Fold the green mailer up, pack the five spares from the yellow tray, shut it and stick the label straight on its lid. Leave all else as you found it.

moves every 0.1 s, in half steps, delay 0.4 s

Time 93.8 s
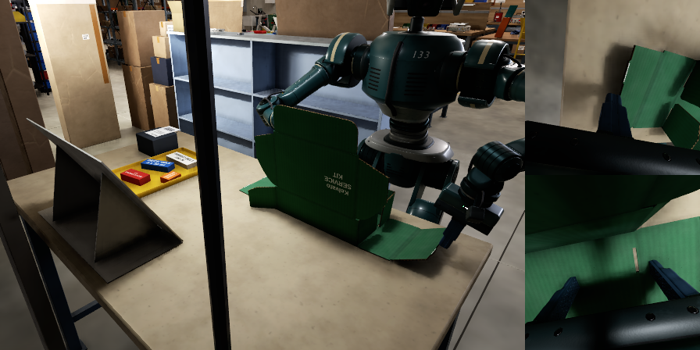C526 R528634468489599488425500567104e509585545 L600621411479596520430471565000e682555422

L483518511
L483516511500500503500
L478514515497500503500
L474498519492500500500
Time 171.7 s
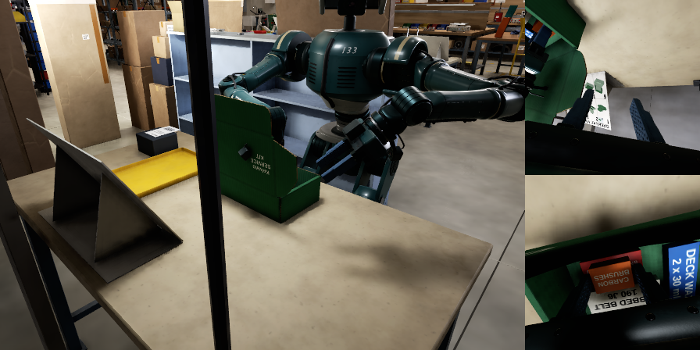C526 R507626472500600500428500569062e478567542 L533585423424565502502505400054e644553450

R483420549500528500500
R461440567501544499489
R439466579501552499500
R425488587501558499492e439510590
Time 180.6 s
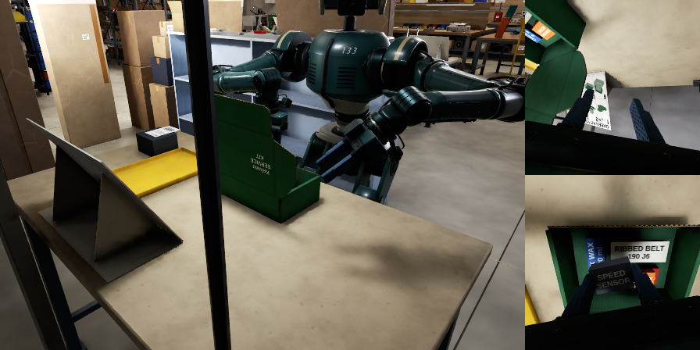C526 R509606490500600500580500440053e468561550 L533585423424565502502505400054e644553450

R497542497
R497532500
R497526500
R499516499
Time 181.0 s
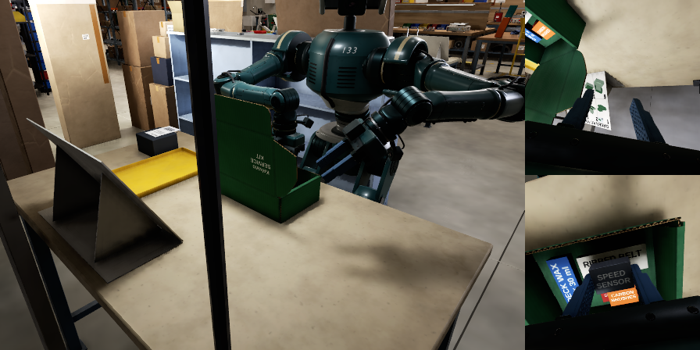C526 R516620484500600500572500431053e474568546 L533585423424565502502505400054e644553450

R500510500499500501514
R500504500500500503503
R500502500501500501507
R500500500
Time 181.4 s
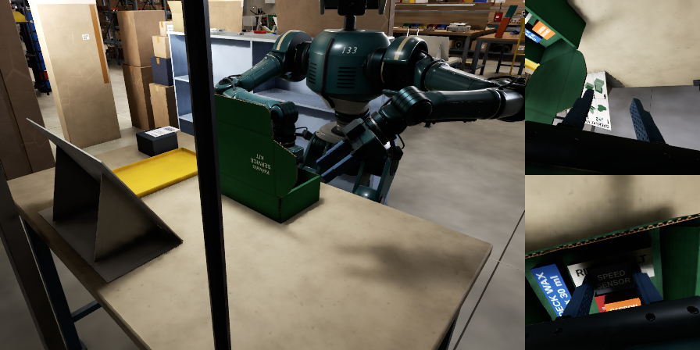C526 R516627483501600500572499430053e474570546 L533585423424565502502505400054e644553450

hold
hold
hold
hold
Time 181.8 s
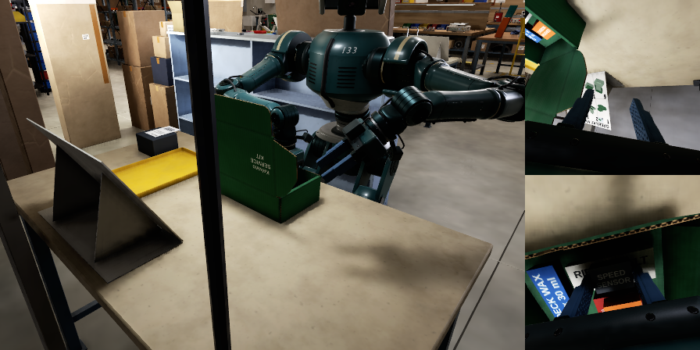C526 R516628483500600500572500430061e475570546 L533585423424565502502505400054e644553450

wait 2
R501482501
R503460503
R504428507496496501500
R502402514493492504500
R488398528487486509500
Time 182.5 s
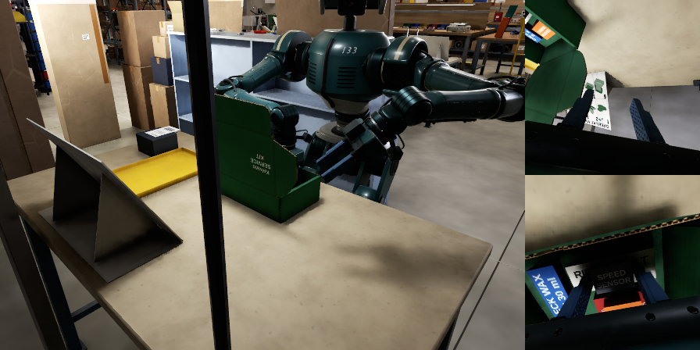C526 R516626484500600500572500430061e475570546 L533585423424565502502505400054e644553450

R470408544483480514500
R443430562480474516500
R423454575477472516500
R414470581474474513500
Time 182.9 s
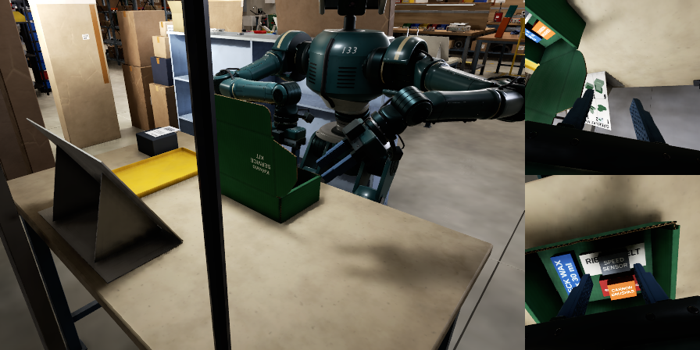C526 R515605488495600492577499436061e470561548 L533585423424565502502505400054e644553450

R410478582474474513500
R407480582474472513500
R407480579474472510494
R402478562471474508500
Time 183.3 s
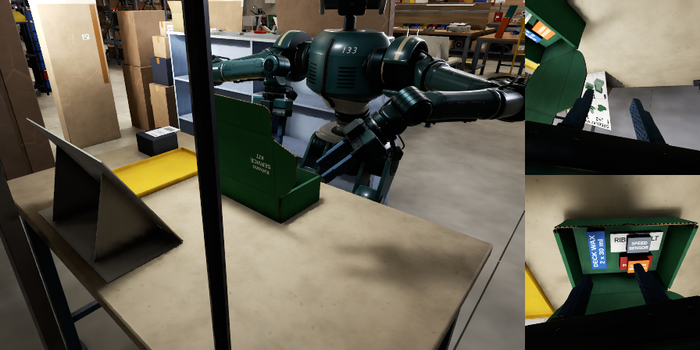C526 R498595504488595471588497453061e456555570 L533585423424565502502505400054e644553450

R395478541471474508500
R392480502472474505500
R396484466470474503500
R406488440470474503500
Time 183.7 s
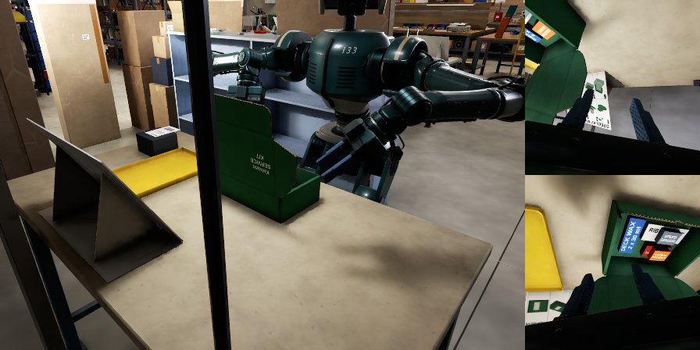C526 R477590519490585449596496473055e451555610 L533585423424565502502505400054e644553450

R419488428472476502500e492510474
R443492439479482501500
R466496458484490501500
R485498478
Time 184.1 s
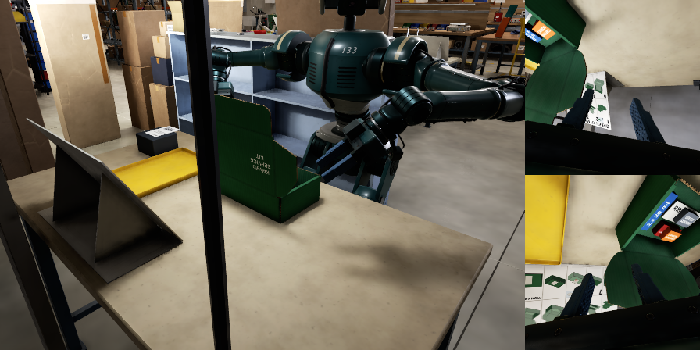C526 R455587511500572430600495494055e455555625 L533585423424565502502505400054e644553450

R496500493499498501500
hold
hold
hold
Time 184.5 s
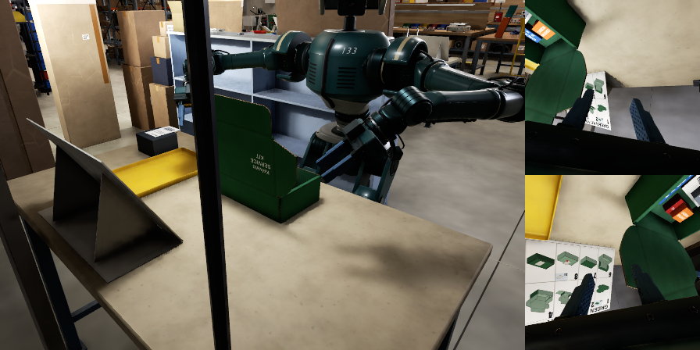C526 R449586504504565424600494501055e453557620 L533585423424565502502505400054e644554450

hold
R503500500 L493500510
R506500497 L479500522
R509500492 L463500540
R516500482 L453500552
R529500473500498500500 L446500556
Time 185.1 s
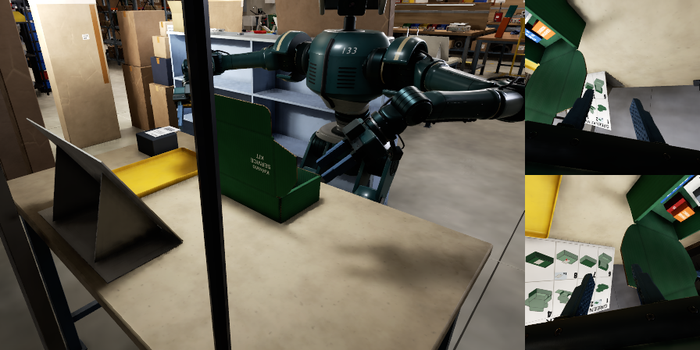C526 R449586503504565424600495502055e453557620 L532585423424565502502505400054e643554450

R538500464 L449500551
R538500464 L458500543501500501500
R532500473499500499496 L471500533501500501497
R522498488 L487500521
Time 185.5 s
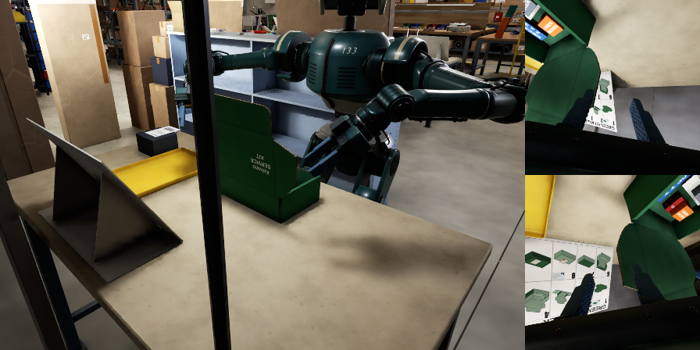C526 R452586501505565424600495502055e452558616 L524585432425566501502505400054e637554448

R513500499500500500486 L498498513500500500485
R510500505 L505498511
R517500506500500500480 L507498516500502500480
R521498511 L509498519
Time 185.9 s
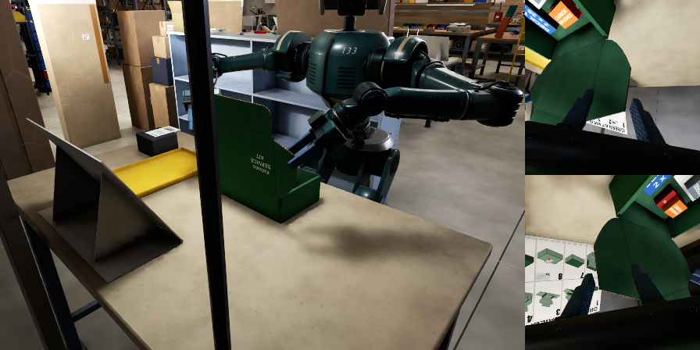C526 R459586494506565424600494503051e451559610 L516585440424565501503505400051e632555446

R525498512500500500481 L509498524500500500490
R527498508500510500500 L508498529500490500490
R525500506501522501493 L505500528500478500481
R525500501503538500495 L501502527500462497500
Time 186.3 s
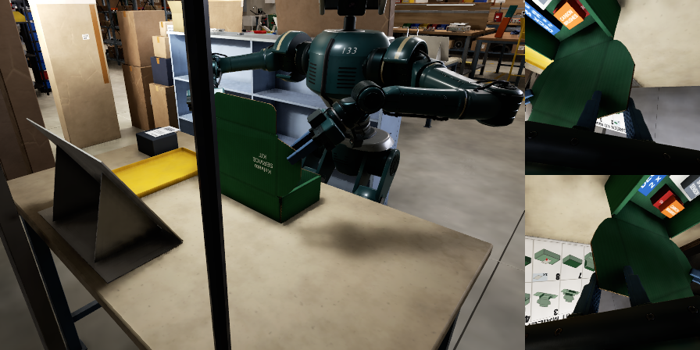C526 R462586496505565424600495502025e452559612 L517585443424566501502505400024e634555447

R523500498504554502500e493504446 L496502523499446496500
R519500494503564503500e494506418 L492504521499438496500
R519500491501568501500 L491504522502434496500
R519500488501566501500 L485504522502436496500
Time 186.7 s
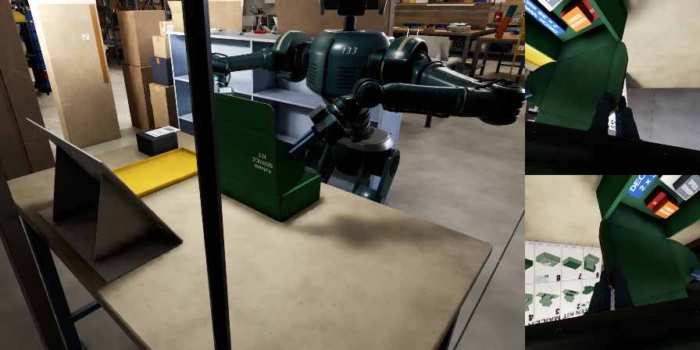C526 R468585497496566425600495491004e451559610 L519584449425566493514504401003e634554447

R517500486501560501500 L484504521502442496500
R515500486501546501500e519494406 L487504518500458497500
R512500489500528500500e512480442 L490506512501476499500
R504500496499500499500e499480496 L494506505504502499500
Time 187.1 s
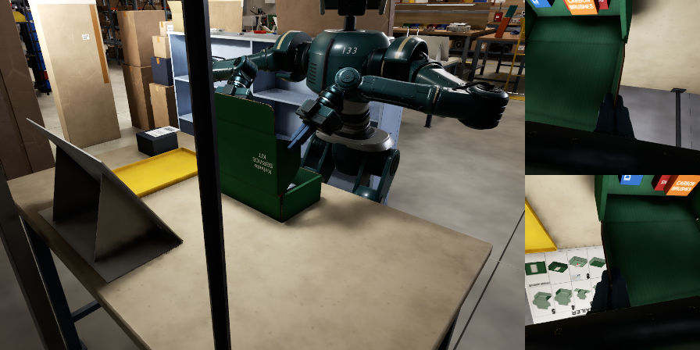C526 R473585496456567440581499441003e452561588 L517584454442566453563500423002e614557444

R497500503500474497508 L501504499504526499514
R490502507499450496500 L509504492504550502508
R481502512497432497516 L515506483504566502522
R478502518497426497500 L519502477503572503500
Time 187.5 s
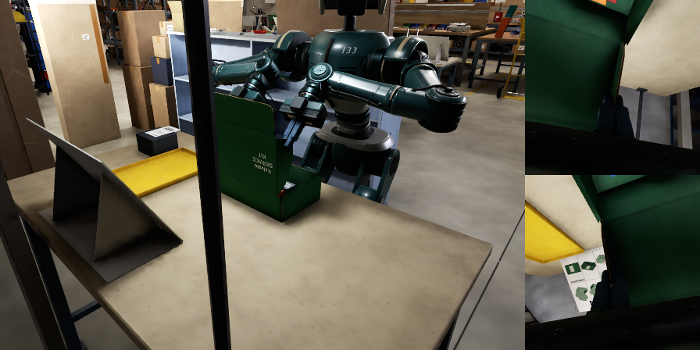C526 R474585494442566452564500423003e454559575 L515584455455566440579499439002e601557444

R480502519497430497519 L521500478503570503525
R484500521497444497500 L523496481503556503500
R487498524497458497511 L526496484503542506513
R488502531494462497500 L532500487501538507500
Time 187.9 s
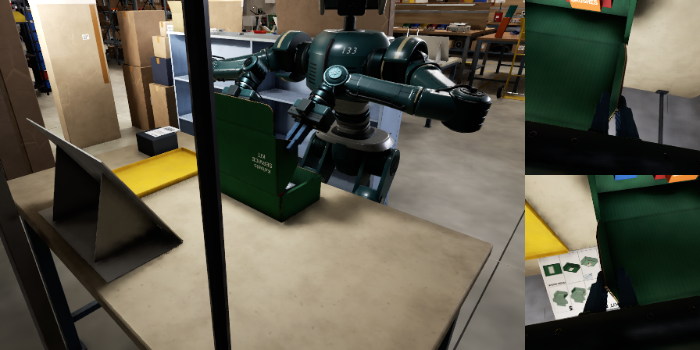C526 R471585497472567431592498460024e450557600 L518585452433567468544502410022e626556445

R486506538492458494510 L537506484503540509509
R479508528489458494500 L529510478504540510500
R473512512486458494500 L514516471504540513500
R470516503486458494500 L507520469505540514500
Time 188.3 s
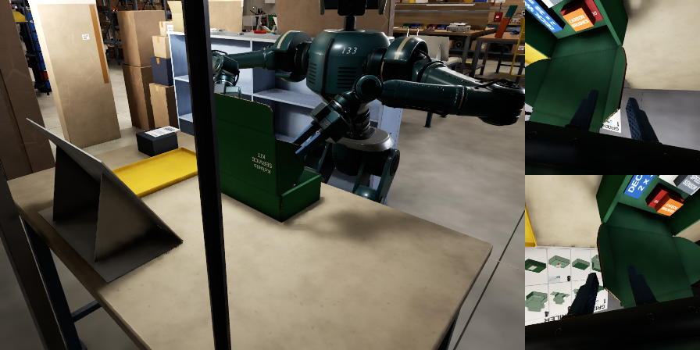C526 R468585501497566424600495492044e453555618 L523584449425565494512505401044e641554449

R471518492485456495500e498550472 L494520470505544514500e462550492
R470518474482448492500e492568433 L476520468505552517500e421566483
R472520461480446491500 L461522470506552519500e396558480
R481512463483458494500 L464516479507540516500e407534486
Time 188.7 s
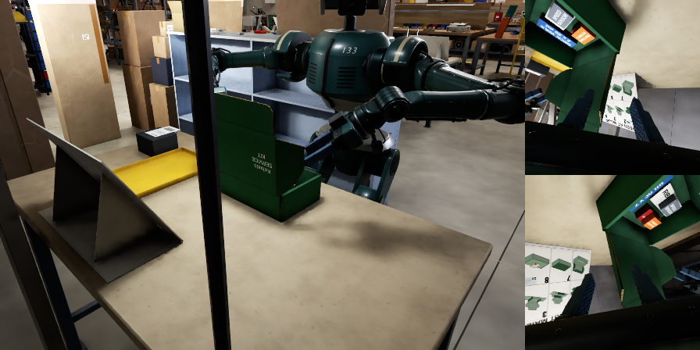C526 R462588506524558422597491523054e455557624 L528587444421558520481508402053e644557451

R491506476489474497500 L476508489504526510500
R496500490494488500500 L489502497500512506500
hold
hold
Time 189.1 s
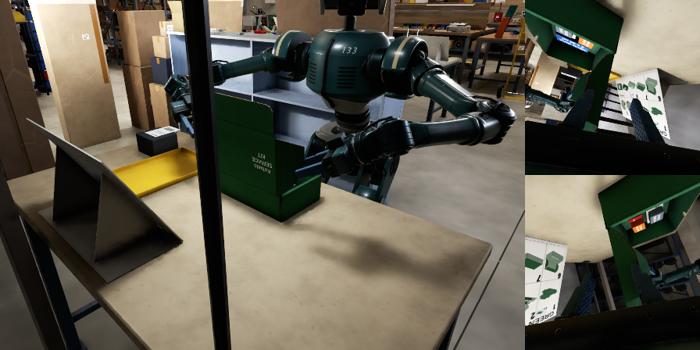C526 R456592499557544431579491560054e453569607 L521591437428544554444508418053e625569447

R500500500
R501500499500500500500 L500500503499502499500
R511500498500494500500 L495500510500506500500
R523500495499488501500 L491500522499510501500
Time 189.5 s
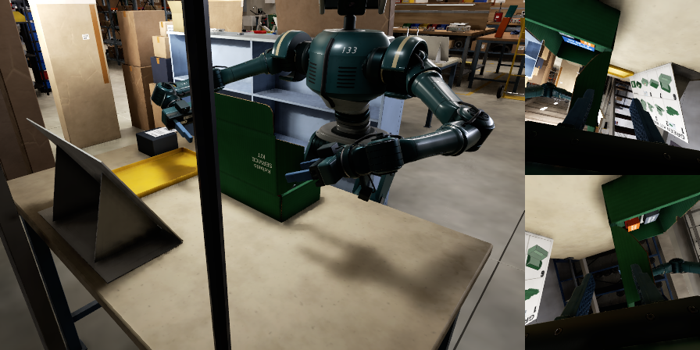C526 R456592498561543433576493565054e453570603 L520591437430542558439507421053e621570447

R539500489499486501500 L485500539499512501500
R552500482497488500500 L477500552499512501500
R556500475 L470500556
R552500471499498501500 L467500553
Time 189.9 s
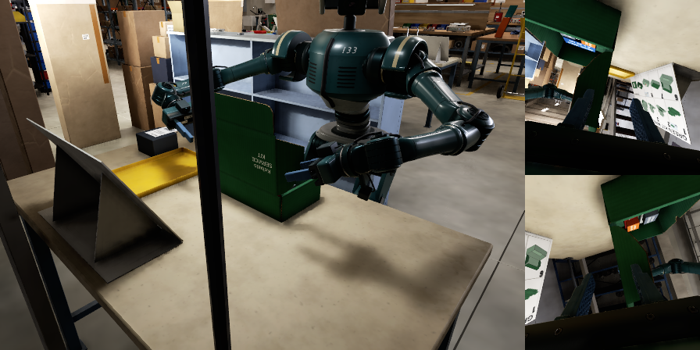C526 R458592498564542436573493568054e453571602 L519591439433543560436506424053e620570447

R546502473497500503500 L469500546497500503500
R540502479493500507491 L476500539493500507492
R537504493484500515500 L490502536484500515500
R534506507477500522491 L505506534477500522491
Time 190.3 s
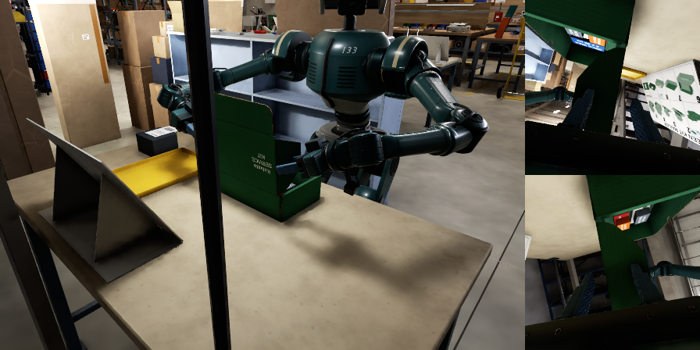C526 R469592492567542439569495572054e454572598 L513591451436543564431505427053e617571447

R531508515472502526500 L515508530472500526500
R532510517469500529500 L516512532469500529500
R531514518468500530500 L516514532468500530500
R529518517468500530490 L515518530468500530490
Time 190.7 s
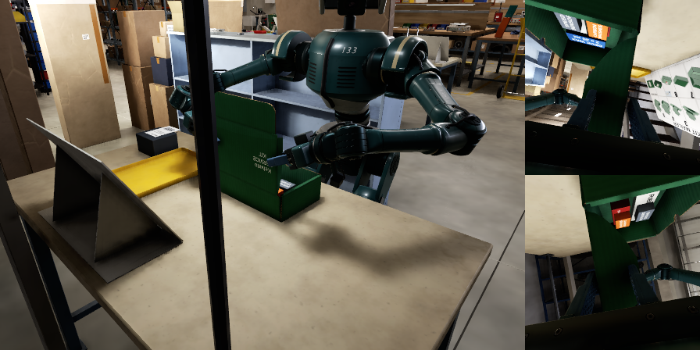C526 R476592490564542436569507572042e454574601 L511591458433543560431493428042e621573448

R528520515468500530490 L513520529468500530490
R528522512468500530495 L512520527468500530495
R524520511471500527500 L511520523471500527500
R518518508475500523492e509510522 L508518517475500523494e524512513
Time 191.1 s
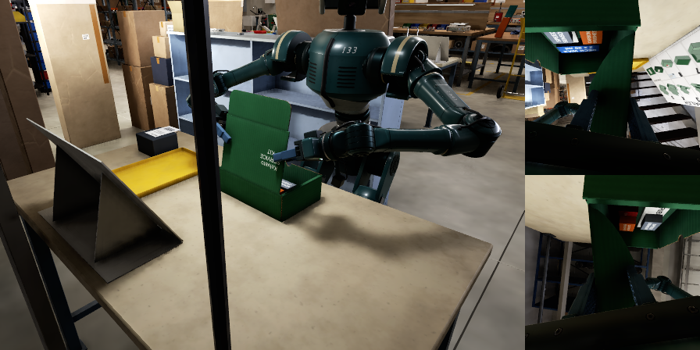C526 R483595494555539426564538567038e457577611 L514594465423540550436462433038e632576451

R508512503484500515500e505504511 L504512510485500514500
R504508502493500507500e504504504 L501508504493500507500
Re503504500
hold
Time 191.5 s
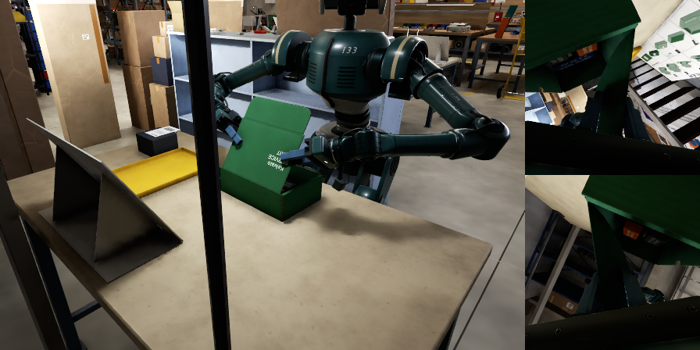C526 R488599497547532418553565555024e459580618 L517598470415533542448435445025e639579455

hold
R500502497500500500505
hold
hold
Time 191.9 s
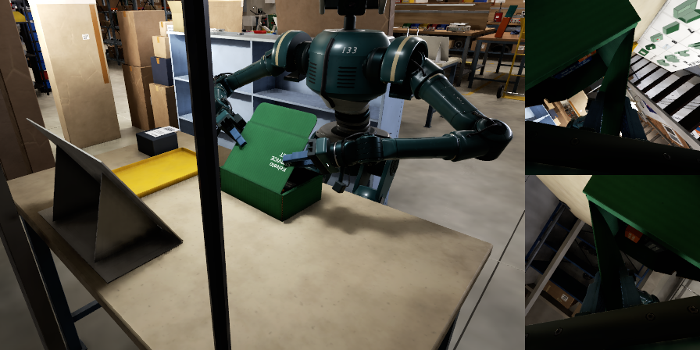C526 R489600498545530416549570551021e460580619 L517599471414530540451430449023e640579456

R499500499500500500497
hold
hold
R500500500500502500497
hold
